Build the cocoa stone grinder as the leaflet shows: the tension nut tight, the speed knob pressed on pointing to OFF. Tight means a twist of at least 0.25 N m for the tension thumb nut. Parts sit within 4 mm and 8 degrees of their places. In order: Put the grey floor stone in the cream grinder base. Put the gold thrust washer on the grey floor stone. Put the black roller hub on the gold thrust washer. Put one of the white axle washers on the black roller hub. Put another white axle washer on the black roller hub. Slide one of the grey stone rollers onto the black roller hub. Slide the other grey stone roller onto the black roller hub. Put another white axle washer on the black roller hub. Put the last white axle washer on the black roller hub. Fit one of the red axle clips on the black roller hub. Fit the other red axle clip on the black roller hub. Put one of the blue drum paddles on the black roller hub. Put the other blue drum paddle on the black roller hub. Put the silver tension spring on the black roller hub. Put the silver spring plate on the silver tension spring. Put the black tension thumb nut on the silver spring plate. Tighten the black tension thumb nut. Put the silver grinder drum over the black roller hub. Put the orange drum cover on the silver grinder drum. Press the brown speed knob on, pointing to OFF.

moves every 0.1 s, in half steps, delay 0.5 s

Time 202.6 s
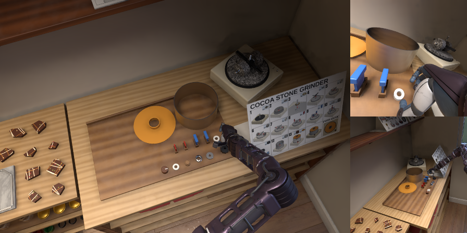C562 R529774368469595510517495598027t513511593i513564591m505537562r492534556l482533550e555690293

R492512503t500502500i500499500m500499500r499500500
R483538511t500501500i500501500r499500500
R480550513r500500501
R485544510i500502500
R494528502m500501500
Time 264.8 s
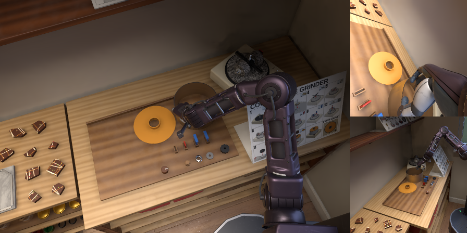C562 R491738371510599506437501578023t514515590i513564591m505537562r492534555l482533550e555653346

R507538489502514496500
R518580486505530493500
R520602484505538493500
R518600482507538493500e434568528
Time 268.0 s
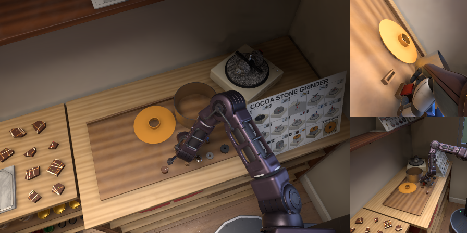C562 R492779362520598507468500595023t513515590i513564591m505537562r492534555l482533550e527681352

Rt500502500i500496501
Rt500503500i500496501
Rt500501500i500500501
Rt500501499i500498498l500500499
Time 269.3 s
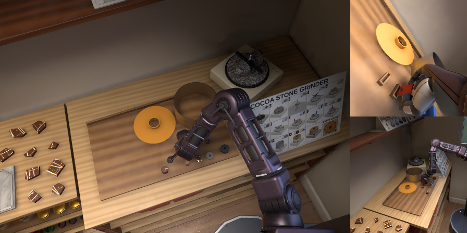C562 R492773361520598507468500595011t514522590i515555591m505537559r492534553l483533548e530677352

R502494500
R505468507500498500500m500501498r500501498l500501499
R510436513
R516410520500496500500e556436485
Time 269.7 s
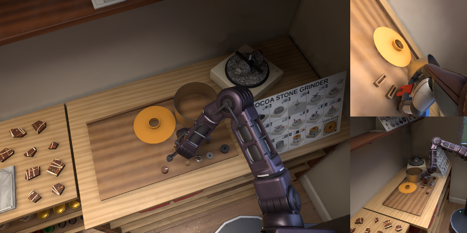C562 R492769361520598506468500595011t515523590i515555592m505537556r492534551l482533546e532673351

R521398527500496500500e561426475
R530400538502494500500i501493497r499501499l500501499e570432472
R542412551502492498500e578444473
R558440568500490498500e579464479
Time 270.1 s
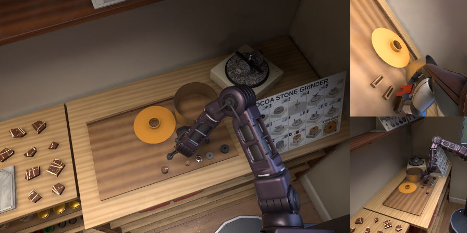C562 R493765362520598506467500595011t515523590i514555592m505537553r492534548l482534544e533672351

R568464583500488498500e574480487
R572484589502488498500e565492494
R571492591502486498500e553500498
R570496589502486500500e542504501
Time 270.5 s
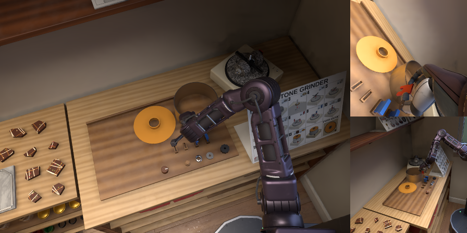C562 R496747368519598507465500594011t515523590i514555592m505538553r492535548l482534544e547658348

R570496589502486500500e534508502
R572498589502488498500
R571500591502488498500
R573500594502486500500
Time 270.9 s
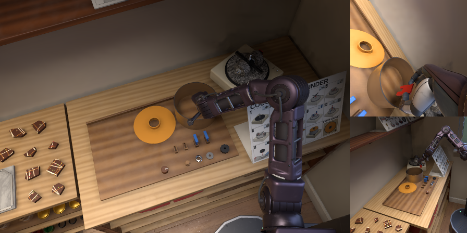C562 R511738387519598509456500590011t515523590i514555592m505538553r491535547l482535543e562653345

R575498594502486500500
R575496594502486498500
R572498589502486498500
R558500574500488498500
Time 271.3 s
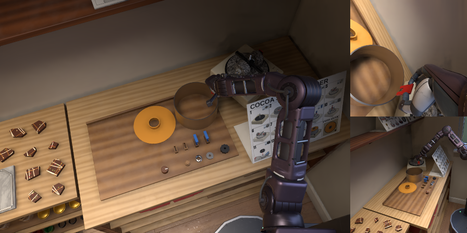C562 R525738406518598511448500585011t515523590i514555592m505538553r491535547l482535543e570654345

R543502558500490498500
R522500531
hold
Rt499505498r500501500
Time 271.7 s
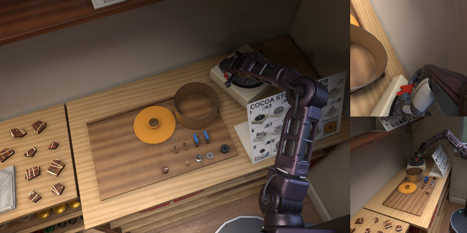C562 R539738424517598513441499581011t515523590i514555592m505538553r491535547l482535543e580665350

hold
hold
R521506513502498496500
R539516525505496495500
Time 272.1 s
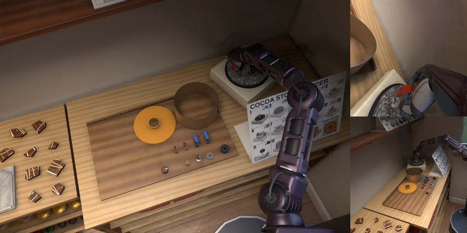C562 R548739437516598514436500577011t515523590i514555592m505538553r491535547l482535543e585680355

R534532520
R513542508
R502528500500500498500
R496510498
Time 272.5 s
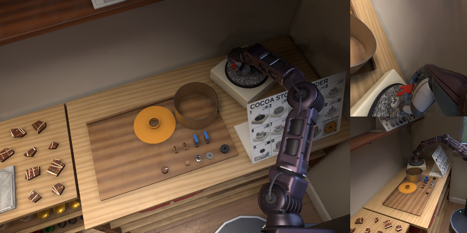C562 R548738437516598514436500577011t514523591i514555592m505538553r491536547l482535543e585680355

hold
R499498496
hold
R499500496502502500500
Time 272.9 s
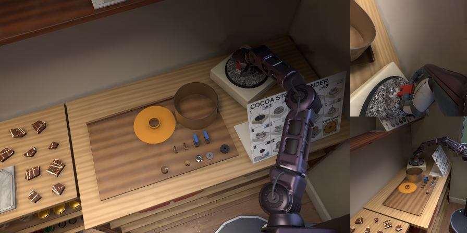C562 R554745441518597516434500575011t514523591i514555592m505538553r491536547l482535543e585686356

R495500495502504500500
R495500495500504502500
hold
hold
hold
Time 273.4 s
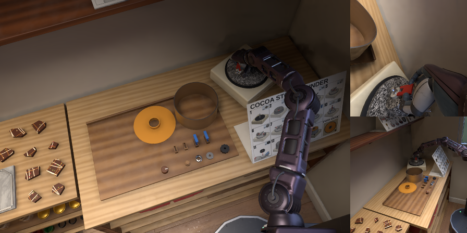C562 R554746441519597516434500575011t514523591i514555592m505538553r491536547l482535543e585686357

R496508498
R496516498502502500500
R498522498
R498520498
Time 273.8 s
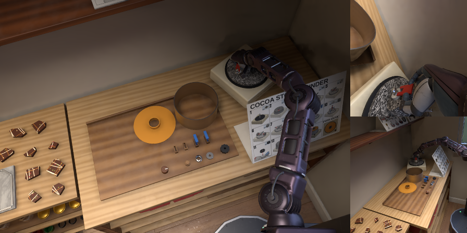C562 R554746441518597516436499577011t514523591i514555592m505538553r491536547l482535543e585686357

R499512496
R499504496
hold
hold
hold
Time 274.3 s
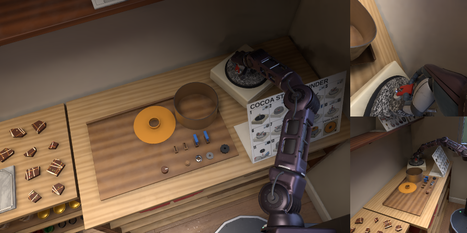C562 R553748441518597516436499577011t514523591i514555592m505538553r491536547l482535543e585687357

hold
hold
hold
R496506498
R496514498
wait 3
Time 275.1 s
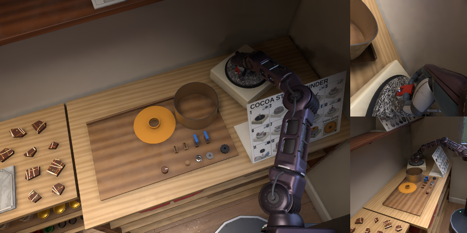C562 R553751441518597516437499577011t514523591i514555592m505538553r491536547l482535543e584687357

Rt501503499i501496498
Rt501500500i500499500
Rt500498500i500502500
Rt499495500i499504500
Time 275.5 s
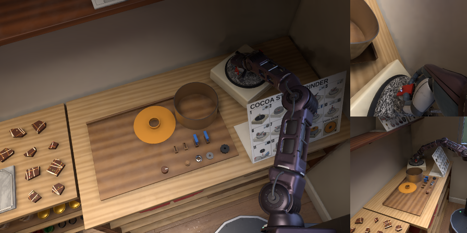C562 R553753441518597517437498577011t514523590i514555592m505538553r491536547l482535543e584688357

Rt499492501i499509500m500499502r500500501l500500501
Rt499492501m500499506r500499504l501498502
Rt500496500m500498506r500499503l500498504
R499498496t500500499i500501499m500499506r500498505l500499503
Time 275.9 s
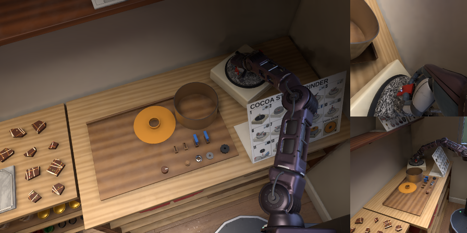C562 R553753441518597517437499577012t514522591i514555592m505538553r491536547l482535543e584688357

R499492496m500500504r500499504l500500502
R499482496m500501503r500499504l500500501
R497472496r500500502l500500501
R498462498r500500502l500500501
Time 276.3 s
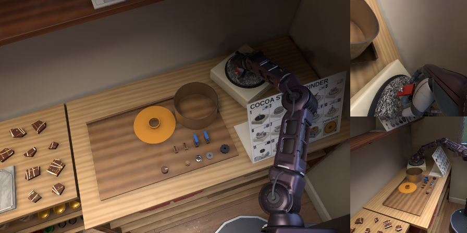C562 R553753441518597516437499577023t513514591i513564592m505537556r492535549l482534544e584688358

R498464498r500500501l500500501
Rl501500501
Rl501500501
R498498498l500500501
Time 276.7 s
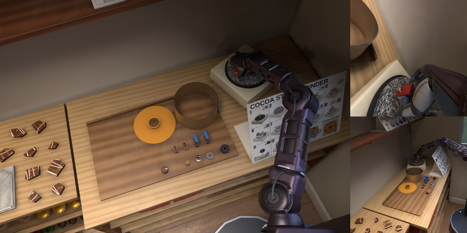C562 R553751441518597516437499577023t513515590i514564591m505537561r492534554l482533547e584688357

Rl500500501
Ri500500501l500500501
Rt500498503i499503505
Rt501492510i499510511
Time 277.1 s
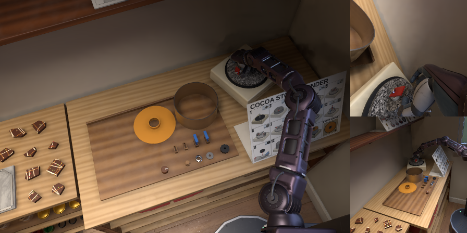C562 R553745441518597517437499577022t513515590i514564591m505537562r492534555l482533549e585685356

Rt501483513i499519512
Rt500478510i500521507
Rt501483504
Rt499491500
Rt499496499
hold
R495500493t499508501i500495502
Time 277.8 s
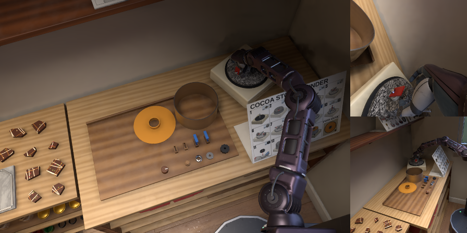C562 R553745441518597516437499577036t514508600i512575602m505537562r492534555l482533550e585685356

R481500474500504502500t499515501i500489502
R464498451498508504500t500515501e494448487
R450494429497510506500t500511500i500488500e480424481
R442494416497512508500t500504500i500491500
R442496414495512507500t500503500i500499500
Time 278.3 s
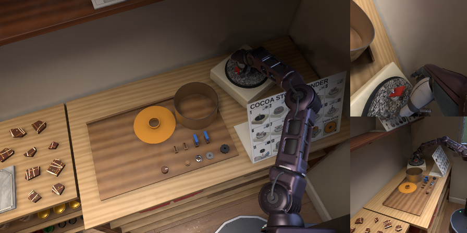C562 R553745441518597517437499577060t513490604i512589604m505537562r492534555l482533550e585685356

R446498417495512507500t500501500i500501500e421418474
R448502417495512507500t500502500i500499500e436438476
R446504417493510507500t500506500i500492500m500500499r500500499l500500499
R445502419495512507500t501510499i501488499m500500497r500500497l500500498
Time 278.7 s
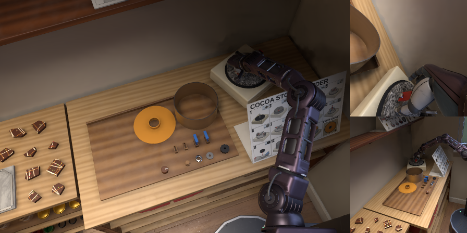C562 R549745435517597515439498580041t513504605i513578606m505537562r492534555l482533550e584675354

R446502417495512507500t500499500i500501500m500500501r500500501l500500501
R440500412495512507500i500504500r500500501l500500501
R437500408495512507500
R437502408495512507500
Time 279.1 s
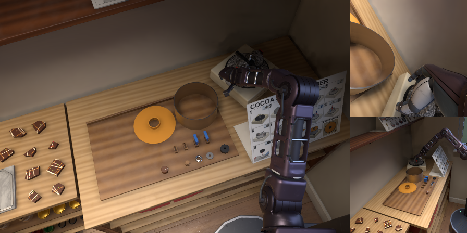C562 R537745416514598511447498585035t513508605i512574606m505537562r492534555l482533550e570658348

R438502412495512507500
R438500414495514507500
R440500414495514507500e468516518
R446512417495512505500
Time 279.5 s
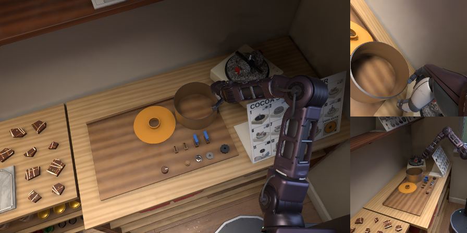C562 R526745398509599507454498589029t513511605i513569606m505537562r492534555l482533550e576658347

R454538428495508505500
R466562449498506504500e455560537
R483570476e462554530
R495558491
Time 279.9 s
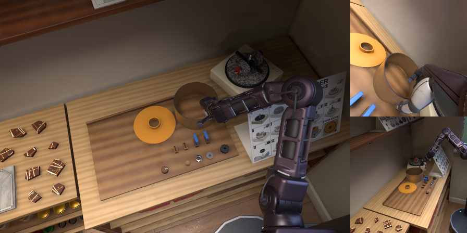C562 R513745380504600503463498593033t513509605i513571606m505537563r492534555l482533550e574661349

R500530496
hold
R500500498
hold
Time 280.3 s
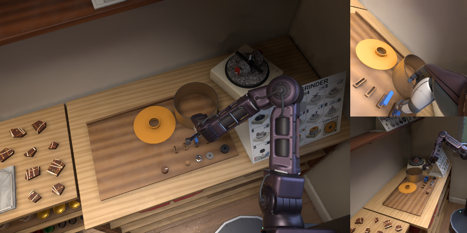C562 R504752366501600501469500595033t513509605i513571606m505537563r492534555l482533550e565669355

hold
hold
hold
R502500500
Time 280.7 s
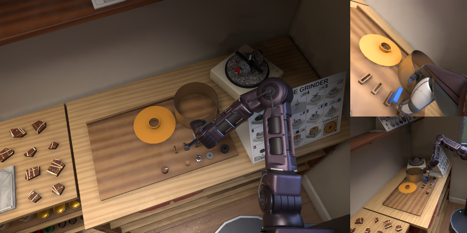C562 R503760365500600501470500595033t513509605i513571606m505537563r492534555l482533550e562675358

hold
hold
R498498498
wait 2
R500518498
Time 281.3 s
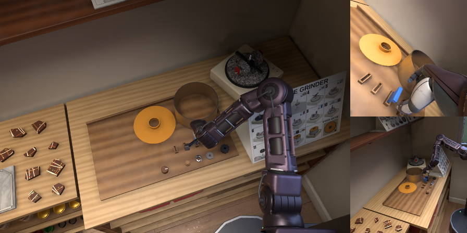C562 R503760365501600500470500595033t513509605i513571606m505537563r492534555l482533550e562675358

R498542500
R498548500
R500538500
R500520500500500502500
R500508498
hold
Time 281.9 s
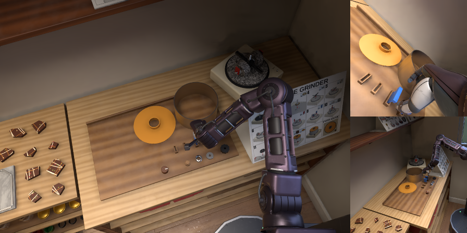C562 R503761365500600500470500595033t513509605i513571606m505537563r492534555l482533550e562676358

hold
hold
Rt500505500i500497500
hold
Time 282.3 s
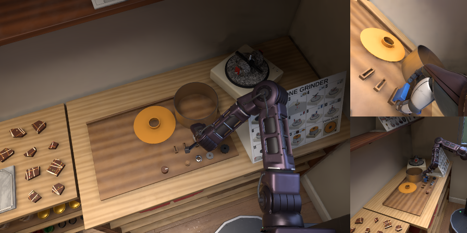C562 R503769365501600500470500595033t513509605i513571606m505537563r492534555l482533550e560682360

Rt500505500i500497500
Rt500504500i500495500
Rt500504500
Rt500504500i500495500
Rt500504500i500494500
Rt500502499i500496499
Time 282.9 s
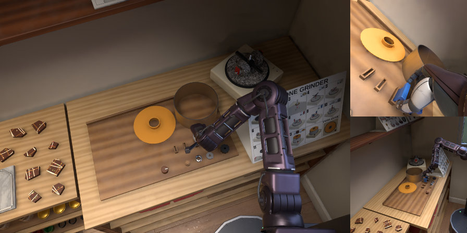C562 R503769365500600500470500595029t513512605i513569606m505537563r492534555l482533550e560682360

Rt501509498i501490498m500500498r500500499l501500499
Rt501516496i502484496m500500497r500500497l501500498
Rt501519496i502482496
Rt501519496m500500497l500500498
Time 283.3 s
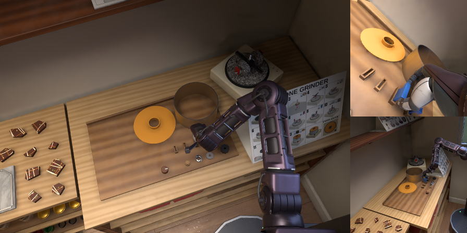C562 R503769365500600500470500595022t513516605i513564606m505537563r492534555l482533550e560682360

R500492498i502482496m500500497r500500498l500500498
R500474500r500500498
R498458500m500500497r500500498l501501498
R498450500
R500456498m500500498r500500498l500500498
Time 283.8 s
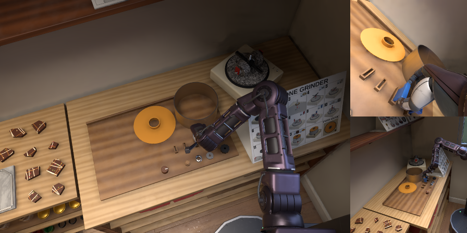C562 R503769365500600500470500595020t513517604i513562605m505537560r492534553l482533548e560682360

R500476498m500500498r500500498l500500498
hold
hold
Rm500501498r500501499l500501499
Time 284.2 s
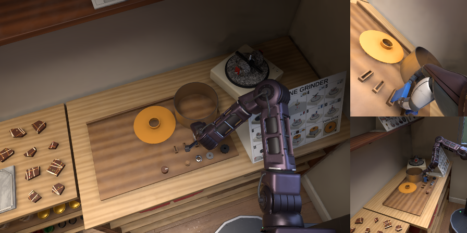C562 R503765366500600500470500595020t513517604i513562605m506537557r492534551l482533546e561679359

R500496498
R502474502500498500500
R501444506
R503416510500498500500r500501499
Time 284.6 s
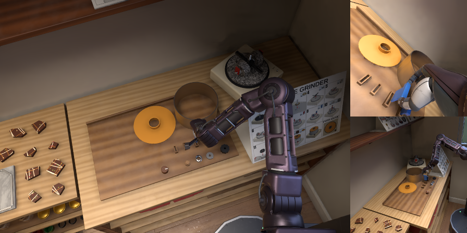C562 R503759366500600500470500595020t513517604i513562605m506537554r492533549l482534544e563674357

R506400513500496500500
R508396519500496498500
R507396525500496498500e534436450
R509406543500492500500e535454458
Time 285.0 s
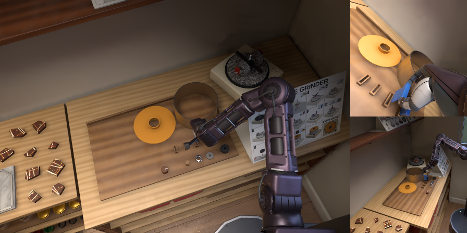C562 R503759366500600500470500595020t513517604i513562605m506538553r492534548l482535543e563673357

R514424566500486500500
R519452589500482500500
R522478601500480500500
R523494608500480500500
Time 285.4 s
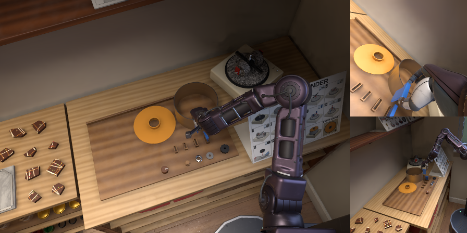C562 R504739369500600500467500594020t513517604i513562605m506538552r492535547l482535543e570659349

R525498606502480498500
R526498604502478498500
R526500604502478498500
R524500604502478500500
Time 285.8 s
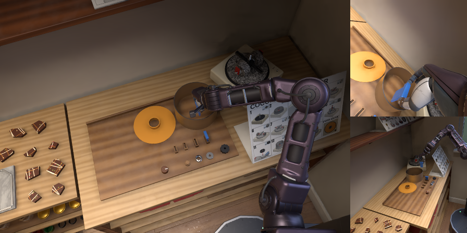C562 R506724379500600500461500592020t513517604i513562605m506538552r492535547l482535543e577654343

R522500601502480500500
R519502589502482498500
R516502570502486498500
R509502541502490498500
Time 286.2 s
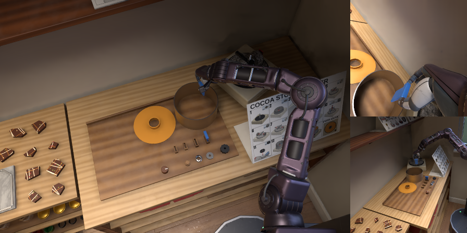C562 R512722404500600499447501584020t513517604i513562605m506538552r492535547l482535543e580664349

hold
hold
hold
hold
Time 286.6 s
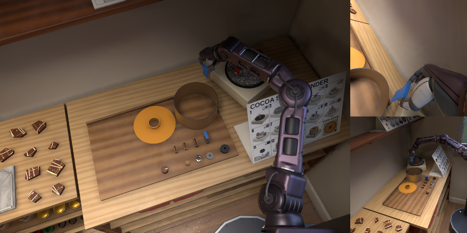C562 R516722423499600499436500577020t513517604i513562605m506538552r492535547l482535543e575679358

hold
R498500498 B496495499
B488485496
B478474492
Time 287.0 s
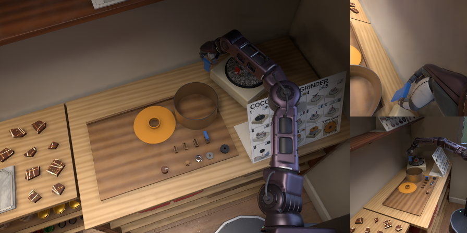C562 R517723431500600500432500573020t513517604i513562605m506538552r492535547l482535543e571684360

B471465489
B466459488
B464457488
B466458488
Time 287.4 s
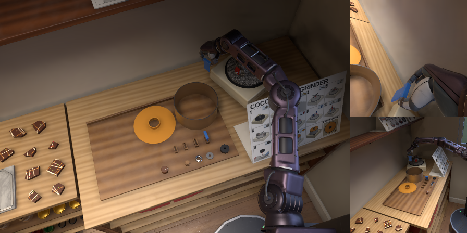C562 R518722432501600500432500573020t513517604i513562605m506538552r492535547l482535543e572684360

B471464489
B478473492
B487484495
hold
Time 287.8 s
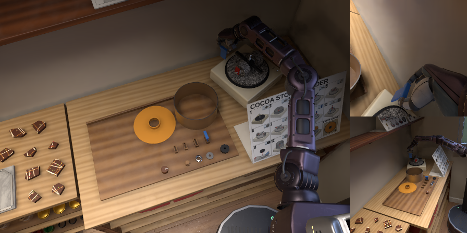C562 R539723451500600500434500576020t513517604i513562605m506538552r492535547l482535543e587684374

hold
hold
hold
hold
